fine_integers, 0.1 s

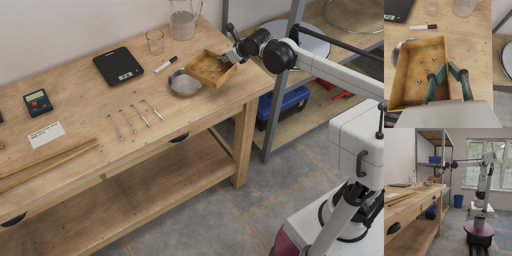R 712 133 1014, 68 11 -72, 29 -95 12, 3. Camera -201 778 1958, 55 -30 -78, -51 -86 -4
71232,13295,101405,28691,4927,11706,286

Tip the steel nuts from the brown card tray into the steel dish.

70930,13867,101458,28716,5145,11625,17
